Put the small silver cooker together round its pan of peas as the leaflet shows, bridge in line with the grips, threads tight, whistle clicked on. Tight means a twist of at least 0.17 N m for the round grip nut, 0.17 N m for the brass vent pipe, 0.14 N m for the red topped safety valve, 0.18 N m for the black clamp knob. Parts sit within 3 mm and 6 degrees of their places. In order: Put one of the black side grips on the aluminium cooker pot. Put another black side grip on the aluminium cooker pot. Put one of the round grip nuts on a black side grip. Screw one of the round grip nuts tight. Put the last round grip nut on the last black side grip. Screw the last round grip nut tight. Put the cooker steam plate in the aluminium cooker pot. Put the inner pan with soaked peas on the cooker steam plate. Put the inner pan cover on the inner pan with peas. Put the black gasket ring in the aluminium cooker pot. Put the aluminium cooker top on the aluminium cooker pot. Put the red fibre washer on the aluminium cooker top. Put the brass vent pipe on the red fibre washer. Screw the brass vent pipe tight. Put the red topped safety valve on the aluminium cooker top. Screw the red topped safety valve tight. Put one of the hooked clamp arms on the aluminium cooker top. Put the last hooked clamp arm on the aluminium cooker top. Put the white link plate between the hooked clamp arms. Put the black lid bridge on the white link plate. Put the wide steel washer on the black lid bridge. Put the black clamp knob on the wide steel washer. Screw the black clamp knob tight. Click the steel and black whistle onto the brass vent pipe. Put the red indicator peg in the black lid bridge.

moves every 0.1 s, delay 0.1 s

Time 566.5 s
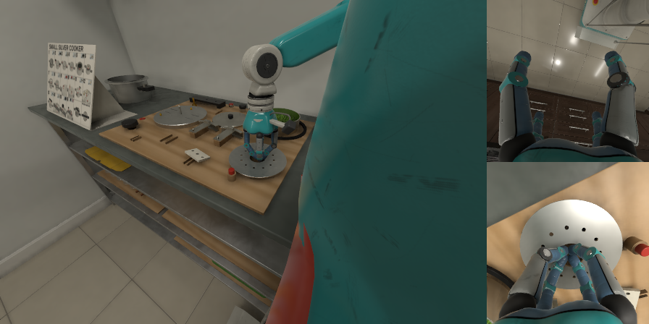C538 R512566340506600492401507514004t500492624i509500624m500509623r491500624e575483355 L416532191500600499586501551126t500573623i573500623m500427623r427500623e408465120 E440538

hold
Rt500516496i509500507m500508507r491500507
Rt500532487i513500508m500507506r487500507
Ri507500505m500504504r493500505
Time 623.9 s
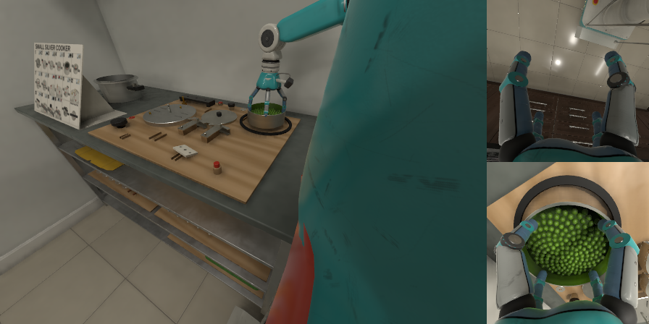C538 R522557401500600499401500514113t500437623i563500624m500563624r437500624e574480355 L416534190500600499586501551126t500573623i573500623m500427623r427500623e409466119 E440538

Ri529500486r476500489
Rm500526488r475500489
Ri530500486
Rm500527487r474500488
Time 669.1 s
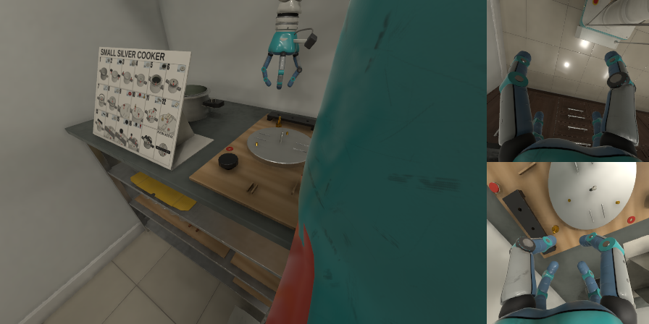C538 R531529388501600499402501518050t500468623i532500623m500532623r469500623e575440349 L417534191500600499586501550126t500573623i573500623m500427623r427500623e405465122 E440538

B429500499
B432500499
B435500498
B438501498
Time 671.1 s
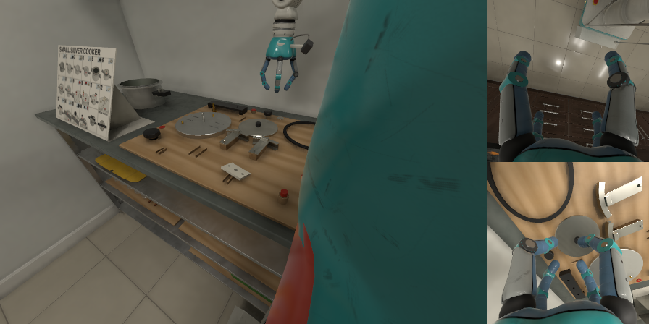C538 R528533391501600499402501518043t500472623i528500623m500528623r472500623e579447351 L415534193499600499587501550126t500573623i573500623m500427623r427500623e407466123 E440538

R483525506t500507498i490500497m500490497r510500497 L500499500
R483525504t500502500i498500500m500498500r502500500
R485525503501499500500t500506498i492500497m500492497r508500497
R487525503t500498501i502500501m500503501r497500501
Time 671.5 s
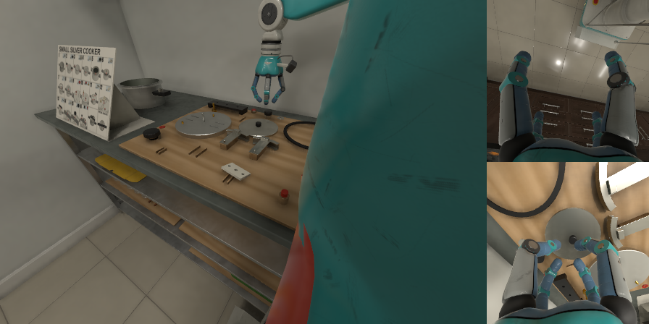C538 R520545393501600499402501518033t500477622i523500622m500522622r478500622e580470355 L415534193499600499587501550126t500573623i573500623m500427623r427500623e407466123 E440538

R492527503
R496527503i504500502r496500502
R499522501
R500516500
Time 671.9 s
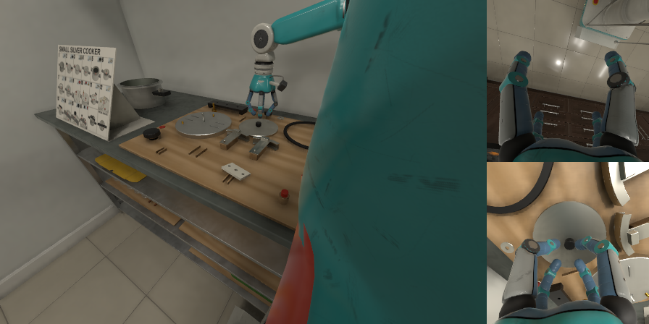C538 R517558395501600499402501518036t500475623i524500623m500524623r475500623e575484356 L415534193500600499587501550126t500573623i573500623m500427623r427500623e407466123 E440538

R500507500
hold
R500498499
hold
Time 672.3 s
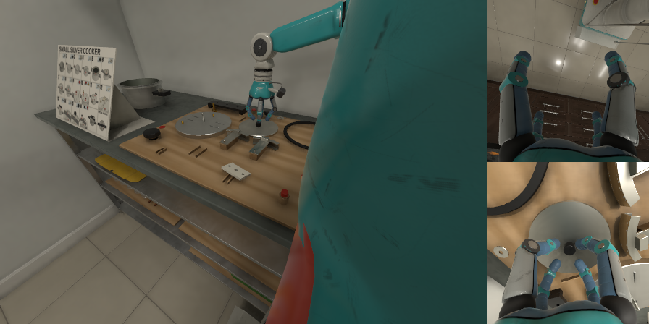C538 R517560395501600499402501518036t500475623i524500623m500525623r475500623e575485356 L415534193500600499587501550126t500573623i573500623m500427623r427500623e407466123 E440538

hold
R500501500
R500503500
R499503500
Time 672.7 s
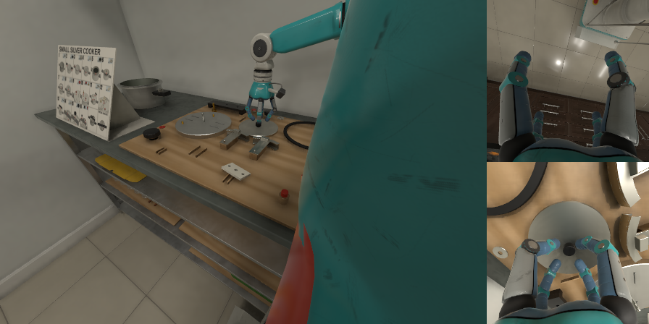C538 R517561395501600499402501518037t500475623i524500623m500525623r475500623e575486356 L415534193500600499587501550126t500573623i573500623m500427623r427500623e407466123 E440538

R499503500
R500504500
R500504499
R500504499
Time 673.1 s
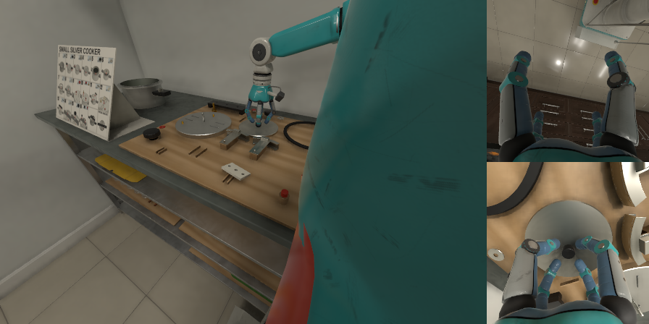C538 R517563395501600499402501518037t500475623i524500623m500525623r475500623e574487356 L415534193500600499587501550126t500573623i573500623m500427623r427500623e407466123 E440538

R501504499
R501503499
R501502499
R500501500
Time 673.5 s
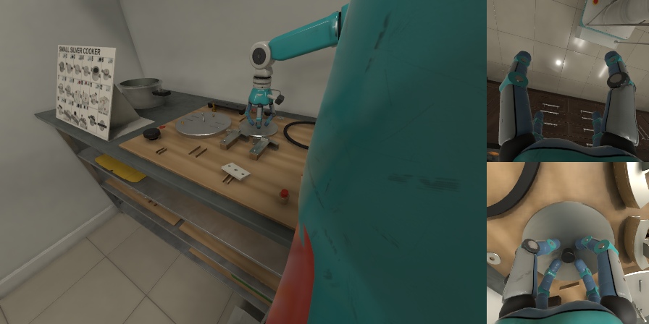C538 R517566394501600499402501518037t500475623i524500623m500525623r475500623e574489356 L415534193500600499587501550126t500573623i573500623m500427623r427500623e407466123 E440538

R500500500
hold
hold
hold
hold
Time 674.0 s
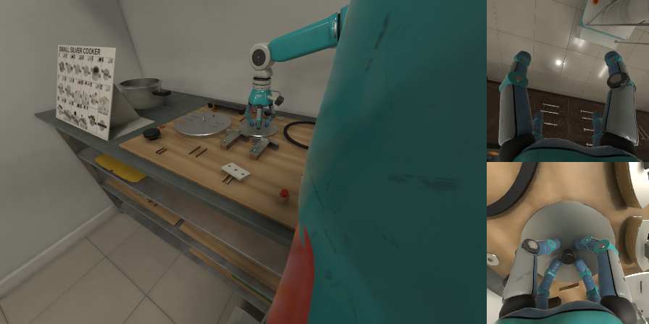C538 R516566395501600499402501518037t500475623i524500623m500525623r475500623e574489356 L415534193500600499587501550126t500573623i573500623m500427623r427500623e407466123 E440538

hold
R501499500
hold
hold
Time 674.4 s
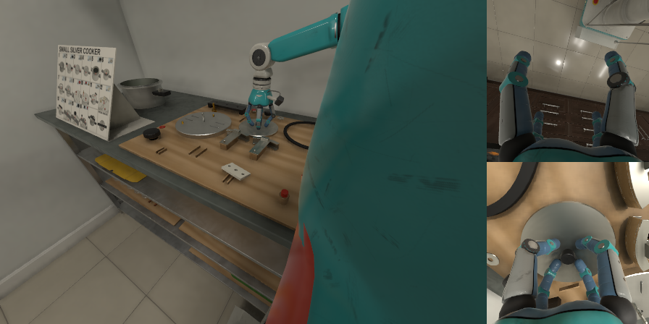C538 R517566395501600499402501518037t500475623i524500623m500525623r475500623e574489356 L415534193500600499587501550126t500573623i573500623m500427623r427500623e407466123 E440538

R501498499t500501500i499500500r501500500
R501498500t500505500i495500500m500496500r505500500
R500498501
Rt500505500i495500500m500495500r505500500
